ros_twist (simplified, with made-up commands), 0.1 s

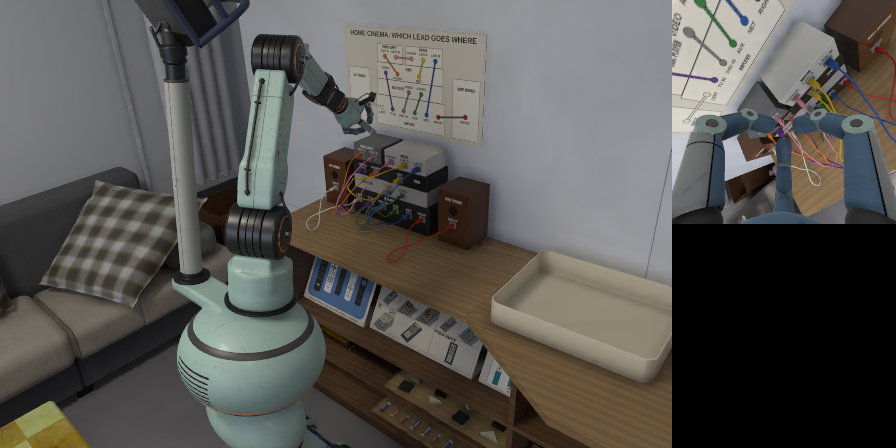R 600 233 381, 75 -3 -66, -65 -15 -74, 22, tips 0 -19 133, 16 9 133, -16 9 133. Base. Camera -662 -915 923, 61 65 -45, 70 -71 -7

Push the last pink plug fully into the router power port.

twist: {linear: {x: 0.068, y: 0.001, z: -0.159}, angular: {x: -0.13, y: -0.10, z: -0.08}}
gripper: {position: 0.022}
thumb: {thumb_x: 0.000, thumb_y: 0.000, thumb_z: 0.000}
index: {index_x: 0.000, index_y: 0.000, index_z: 0.000}
middle: {middle_x: 0.000, middle_y: 0.000, middle_z: 0.000}
cmd_vel: {linear: {x: 0.000, y: 0.000}, angular: {z: 0.00}}
